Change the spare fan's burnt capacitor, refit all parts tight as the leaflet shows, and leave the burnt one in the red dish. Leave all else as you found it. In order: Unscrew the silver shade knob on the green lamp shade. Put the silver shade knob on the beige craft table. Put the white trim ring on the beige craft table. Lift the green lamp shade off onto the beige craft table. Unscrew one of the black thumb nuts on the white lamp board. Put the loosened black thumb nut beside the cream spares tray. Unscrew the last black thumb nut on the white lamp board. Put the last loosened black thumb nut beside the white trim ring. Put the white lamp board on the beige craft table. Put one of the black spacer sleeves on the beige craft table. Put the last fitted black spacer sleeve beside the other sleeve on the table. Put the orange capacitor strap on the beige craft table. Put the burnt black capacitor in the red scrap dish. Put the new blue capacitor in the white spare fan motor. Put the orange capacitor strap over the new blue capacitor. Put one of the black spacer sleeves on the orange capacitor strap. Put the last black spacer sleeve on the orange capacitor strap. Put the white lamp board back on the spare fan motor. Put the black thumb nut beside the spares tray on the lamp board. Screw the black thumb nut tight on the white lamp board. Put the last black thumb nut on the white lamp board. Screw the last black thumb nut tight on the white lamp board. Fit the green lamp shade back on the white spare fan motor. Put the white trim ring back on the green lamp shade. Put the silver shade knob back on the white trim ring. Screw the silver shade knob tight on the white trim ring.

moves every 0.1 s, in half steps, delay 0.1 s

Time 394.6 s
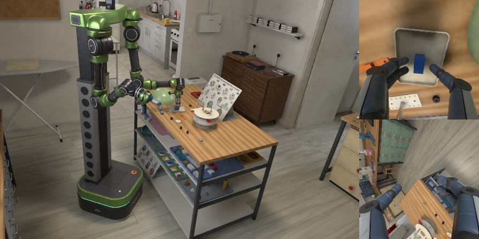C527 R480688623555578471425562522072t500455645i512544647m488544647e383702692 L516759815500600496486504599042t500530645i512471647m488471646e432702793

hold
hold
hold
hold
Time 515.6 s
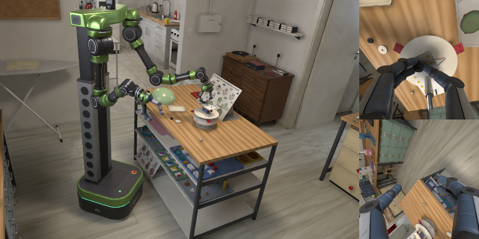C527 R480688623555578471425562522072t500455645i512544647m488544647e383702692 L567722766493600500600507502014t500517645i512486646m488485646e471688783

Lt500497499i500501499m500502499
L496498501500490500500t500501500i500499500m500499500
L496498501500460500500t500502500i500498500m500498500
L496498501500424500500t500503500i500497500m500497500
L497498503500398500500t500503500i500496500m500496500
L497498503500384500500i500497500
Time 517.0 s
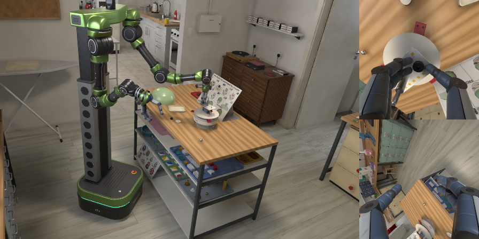C527 R480688623555578471425562522072t500455645i512544647m488544647e383702692 L566722767498600493521508597026t500522645i512479646m488479647e481680776

hold
Lm500499500
Lt500497500i500503500m500504500
L498500501500502500500t500496500i500504500m500505500
Lt500496500
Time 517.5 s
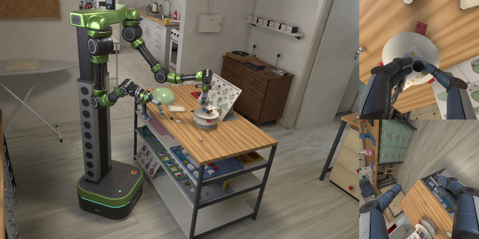C527 R480688623555578471425562522072t500455645i512544647m488544647e383702692 L567722767499600493518507598026t500522645i512479646m488479647e481679776

L498500501500504500500t500496500i500504500m500504500
Lt500499500i500501500m500501500
L498498501500504500500t500494498i500504499m500506498
L498498501500512500500t500487495i500509497m500511496
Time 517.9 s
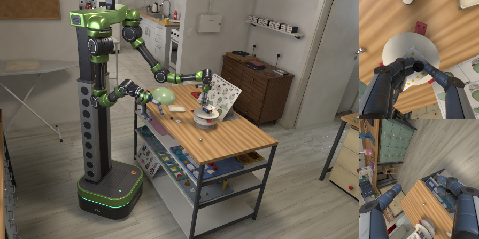C527 R480688623555578471425562522072t500455645i512544647m488544647e383702692 L567722767498600493520507598018t500518645i512483646m488483647e481679776

L498500501500552500500t500490496i500507498m500509497
L500498500500600500500i500506498
L499498498500636500500t500489495i500507497m500509496
L498498499499654498500t500487495i500508497m500510496
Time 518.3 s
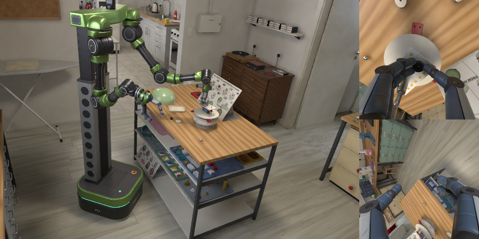C527 R480688623555578471425562522072t500455645i512544647m488544647e383702692 L567722767496600493541508591014t500516644i512485646m488485646e479681777

L498498499499660498500t500485493i500509496m500512495
L498496499499654496500t500482492i500511496m500513495
L498496499499614496500t500480490i500512495m500515494
L498496499499566496500t500480490
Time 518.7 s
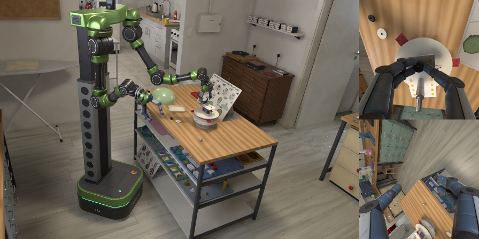C527 R480688623555578471425562522072t500455645i512544647m488544647e383702692 L567722766491600498595509531013t500516644i512486645m488486646e473687781

Li500512495
L496496501i500513495m500516494
hold
hold
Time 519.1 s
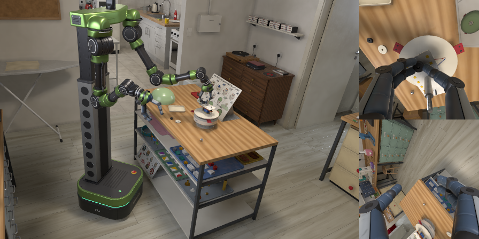C527 R480688623555578471425562522072t500455645i512544647m488544647e383702692 L567722766493600500600507503012t500516644i512486645m488486646e471688783

L496496501500498500500t500484493i500510496m500513495
L496496501500490500500t500495498i500504499m500504498
L496496501500460500500t500501500i500499500m500499500
L495498503500424500500t500502500i500498500m500498500
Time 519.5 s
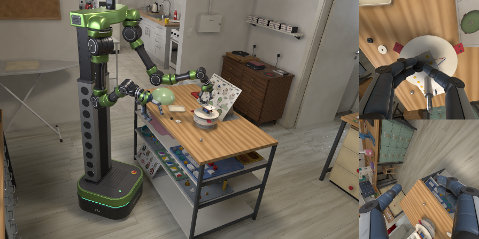C527 R480688623555578471425562522072t500455645i512544647m488544647e383702692 L567722766493600500600507503013t500516644i512486645m488485646e471688783

L497498503500396500500t500502500i500497500m500497500
L497498503500384500500i500497500
L498498501502378499500
L498498501502378499500
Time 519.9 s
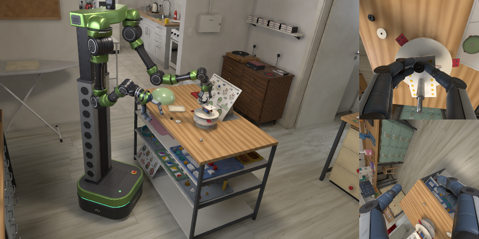C527 R480688623555578471425562522072t500455645i512544647m488544647e383702692 L566722767493600496587508548020t500520644i512483645m488482646e473686780

L499498502502376499500
L497498503502382499500t500500499
L497496503502414499500
L499496502502450499500t500501500i500499500m500498500
